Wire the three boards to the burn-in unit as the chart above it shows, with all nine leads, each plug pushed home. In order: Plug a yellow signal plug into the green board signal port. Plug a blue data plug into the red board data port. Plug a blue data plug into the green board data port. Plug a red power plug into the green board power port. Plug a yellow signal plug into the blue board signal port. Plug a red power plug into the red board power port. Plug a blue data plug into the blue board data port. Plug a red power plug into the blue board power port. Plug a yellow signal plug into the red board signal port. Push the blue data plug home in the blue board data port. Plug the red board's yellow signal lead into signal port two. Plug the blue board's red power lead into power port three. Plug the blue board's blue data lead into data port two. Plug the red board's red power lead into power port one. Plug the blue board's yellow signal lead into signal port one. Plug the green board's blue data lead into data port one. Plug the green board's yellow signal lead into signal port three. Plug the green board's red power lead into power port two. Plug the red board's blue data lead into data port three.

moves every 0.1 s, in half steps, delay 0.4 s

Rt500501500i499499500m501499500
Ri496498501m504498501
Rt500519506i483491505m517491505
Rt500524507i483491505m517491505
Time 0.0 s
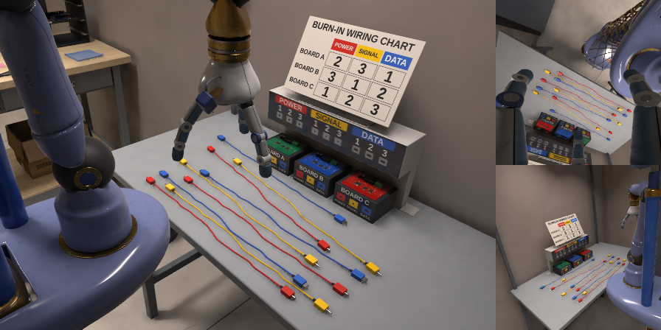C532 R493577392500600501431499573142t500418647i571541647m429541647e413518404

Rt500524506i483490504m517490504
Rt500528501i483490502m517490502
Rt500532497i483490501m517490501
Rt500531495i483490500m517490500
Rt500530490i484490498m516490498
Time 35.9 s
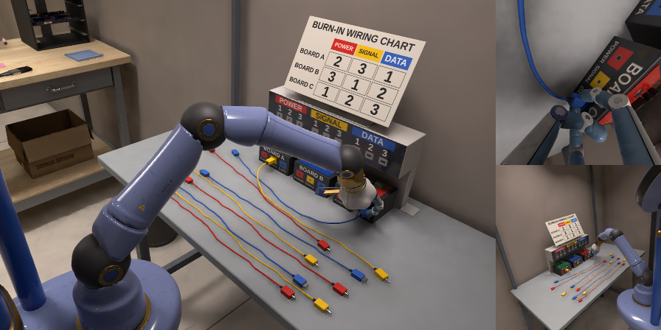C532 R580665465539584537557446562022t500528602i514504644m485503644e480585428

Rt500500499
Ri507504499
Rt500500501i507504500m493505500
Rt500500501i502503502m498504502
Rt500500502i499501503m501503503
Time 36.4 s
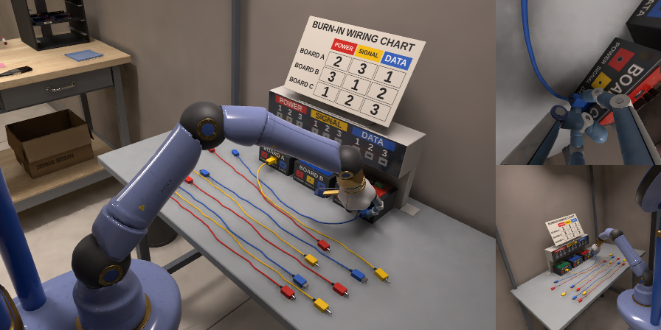C532 R579665464538584537557447562028t500528600i517507643m482506643e480585428

R500500500m505501502
Rm509502502
Rm510503501
Rm507505502
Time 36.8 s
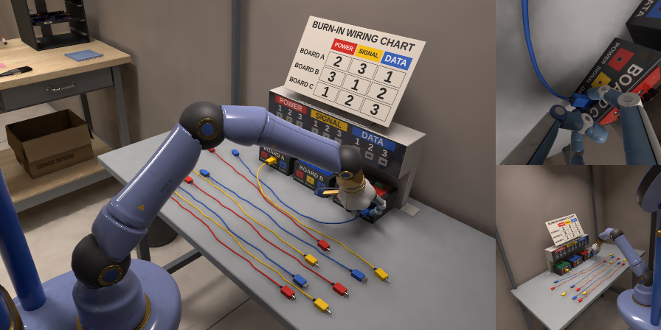C532 R579665464538584537557446562036t500528602i522511645m478509644e479585428

Rm502507502
Rm496508501
Rm494507499
R496494500m494506499
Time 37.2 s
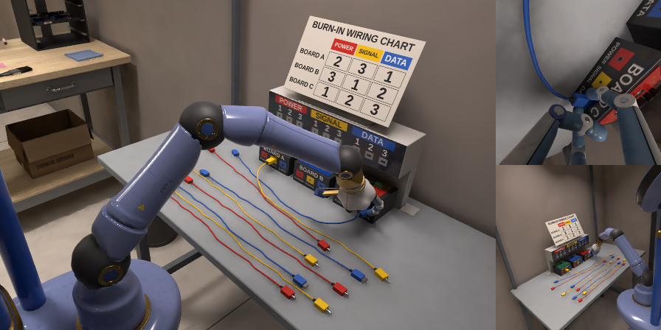C532 R579665464539584537558446562030t500528603i520511646m485509646e479585428

R492484494500498500500m494505499
R480468481500496500500m492505500
R467458466500490500500m495500501e468466478
R450450454500480500500i500501501m500498501
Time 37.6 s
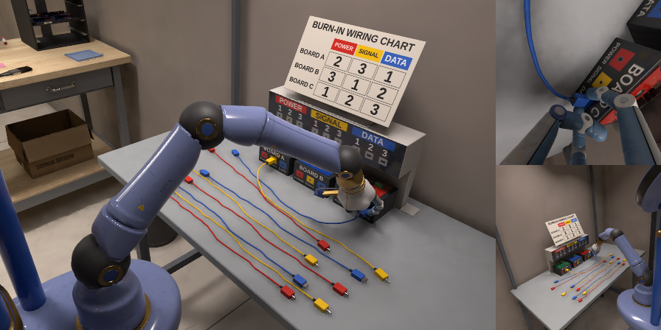C532 R579665464538585537558447562032t500528603i520511646m483510645e479585428

R437452455499470502500m504497501
R424464478499466502500
R418480513499464502500m503498500
R415490540498462504500
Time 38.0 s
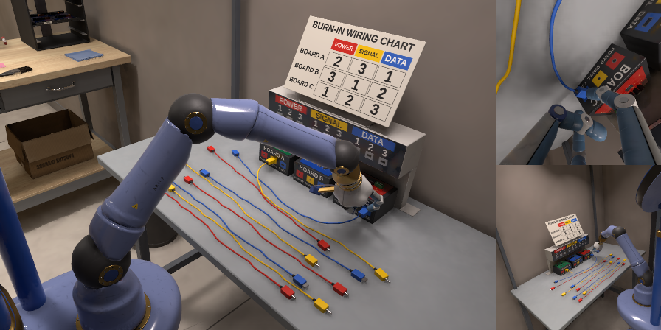C532 R572656458536584540552446566037t500528603i520511646m476514646e473578423

R414496554498462504500
R413498561499464502500
R413498561501464503500
R413498561500464504500
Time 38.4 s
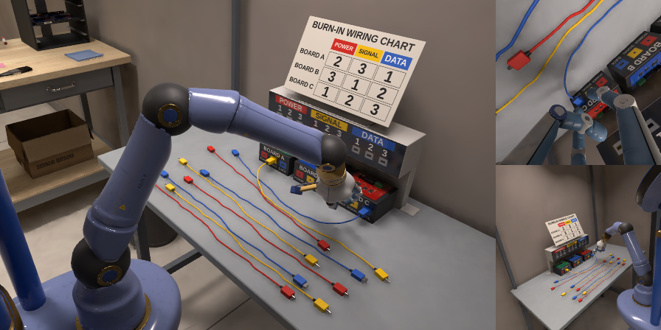C532 R557651457526584547536446576034t500528603i520512647m480512646e466572417

R416500559499464502500
R416500560499464502500
R413498561499464502500
R415498561499466502500
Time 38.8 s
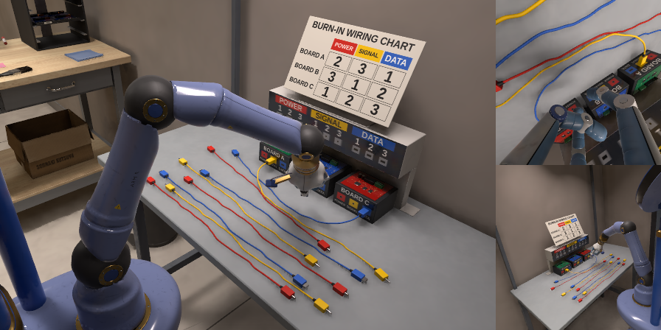C532 R538651470512585552515447583034t500528603i520512647m480511646e459568415

R415498561499466502500
R415498561501464503500
R415498561501464503500
R415500561501464503500
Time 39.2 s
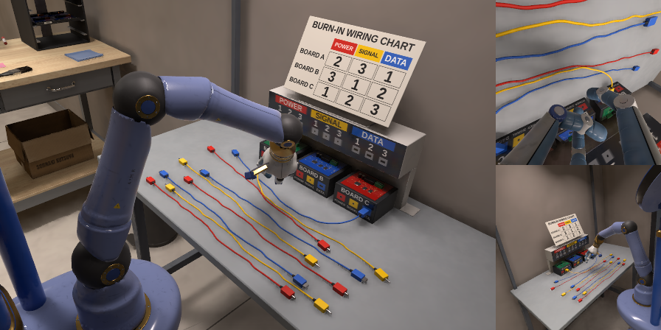C532 R517650484496585552491448585034t500528603i520512647m480511646e453567416

R415502561499466502500
R417510562500466500500e495508533
R419520561502466501500
R426528555501468503500
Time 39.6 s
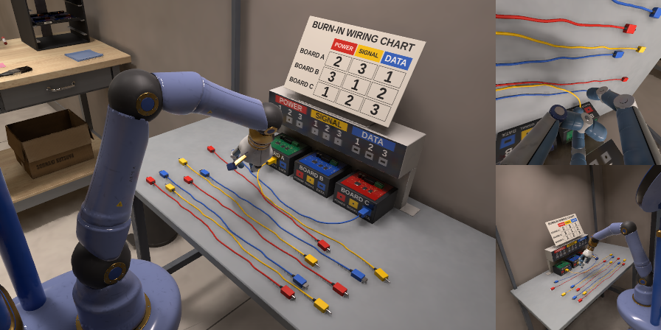C532 R501650496484585550473447581034t500528603i520512647m480511646e451567418

R438532543499472502500
R453528534500478500500
R465522526502484501500
R478516517502488501500
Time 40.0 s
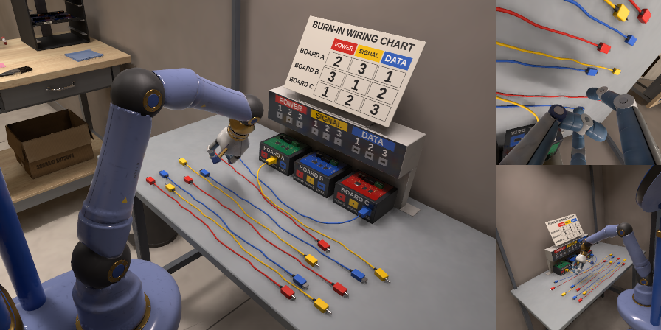C532 R481654510470585543452447570034t500528603i520512647m480511646e451569426

R487510510
R494504504500498500500
R497502501500498500500
hold
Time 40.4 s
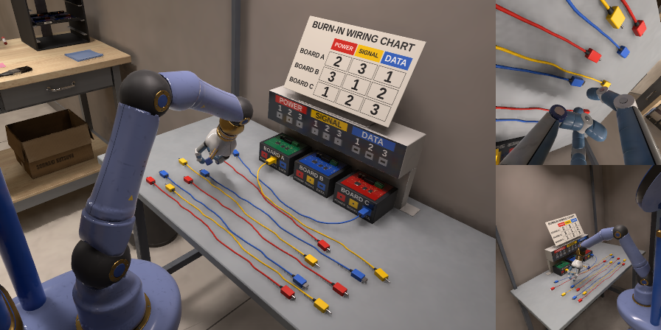C532 R473659515465585539443447563034t500528603i520512647m480511646e452571430

hold
R500498500
hold
R500502500
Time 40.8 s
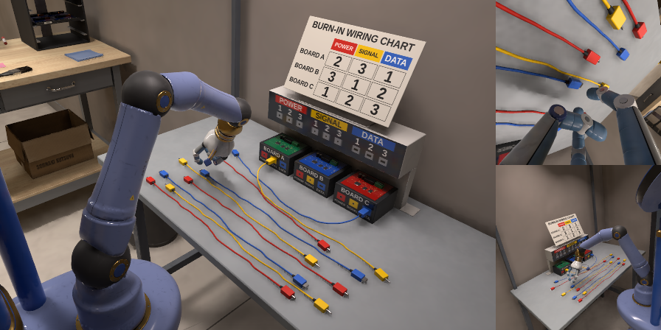C532 R471660516464585538442447562034t500528603i520512647m480511646e453572432

R499514497497500503500
R499530497495500507500
R499542497494500508500
R500544496495500507500
R500534496497500503500
R501522498
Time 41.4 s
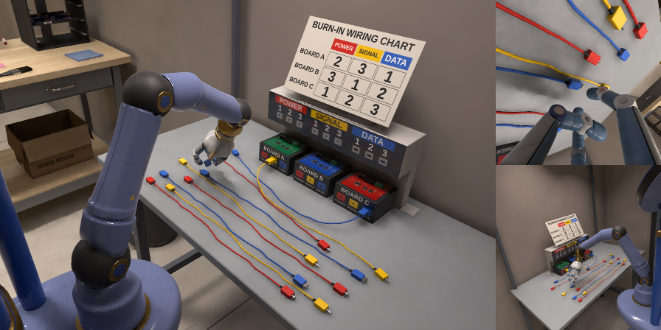C532 R471661516463585538442447562034t500528603i520512647m480511646e453573432

R500510500
hold
hold
hold
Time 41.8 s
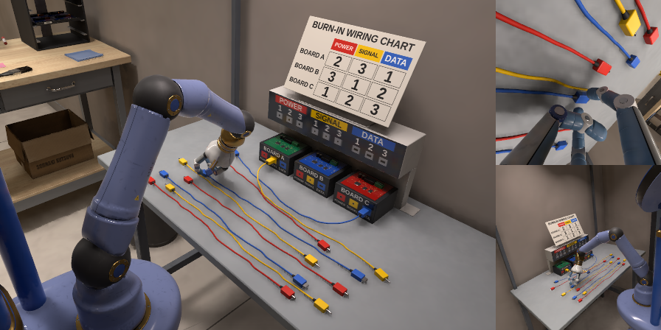C532 R471670515459584535445447564034t500528603i520512647m480511646e457576436

Ri492496500m507496501
Ri486492493m514492493
Ri486492493m514492493
Ri486492492m514492492
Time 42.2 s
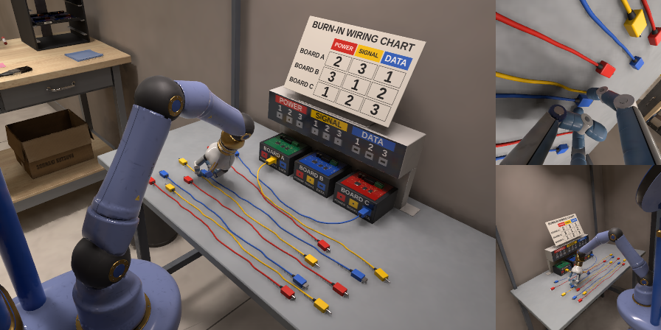C532 R471671515459585535444447564034t500528603i520512647m480511646e457576437

R500500500i484496492m516496492
Ri484498492m517498492
Rm517499492
Rt500500499
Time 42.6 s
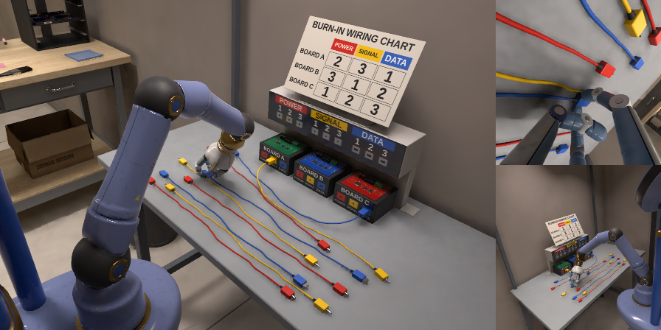C532 R471671515459585535444447564024t500528603i515505644m485505644e457576437

hold
hold
R501492498
R503480497500502500500
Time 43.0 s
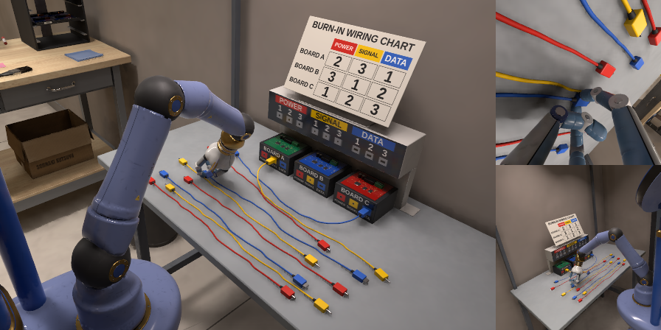C532 R471671516459585535444447564023t500528603i514504644m486504644e457576437

R507460490500510500500
R510446482500520500500
R513442480499530497500
R515448480499536497500
R519458480501538498500
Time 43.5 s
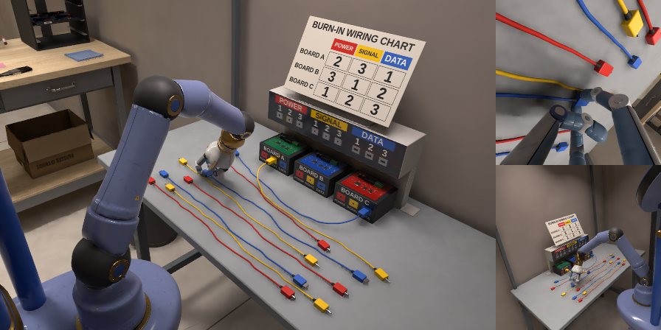C532 R471669515459585535445447564023t500528602i514504644m486504644e456575436

R528468481501538498500
R534480486498536499500
R542488490499536497500
R548496490501538498500
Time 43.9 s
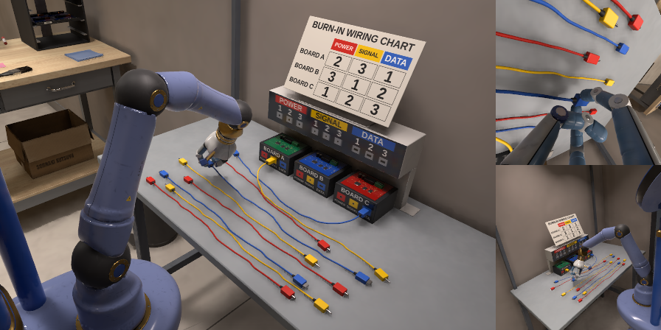C532 R474658512468585542458448574023t500528602i514504644m486504644e450569427

R551500492501538498500
R553504492499538497500
R553504492500538496500
R551504492502538496500
